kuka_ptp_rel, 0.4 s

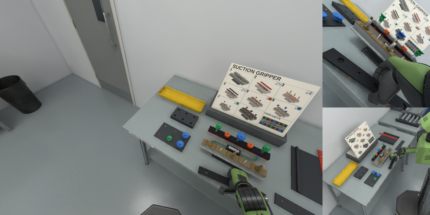R joints -26 25 119 -60 31, 339 -292 877, -2 -7 -100, 97 -26 0, 44, tips 15 17 124, 24 76 125, 6 76 126, -10 40 60. Torso joints 844. Base. Camera 128 13 1597, 66 11 -74, 17 -99 0

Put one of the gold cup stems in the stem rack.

PTP_REL {A1 -0.16, A2 1.47, A3 3.12, A4 -3.41, A5 4.69}
SET_thumb({thumb_x -0.1, thumb_y 1.5, thumb_z 0.0})
SET_index({index_x -1.0, index_y 0.1, index_z 0.0})
SET_ring({ring_x 0.0, ring_y -0.1, ring_z 2.5})
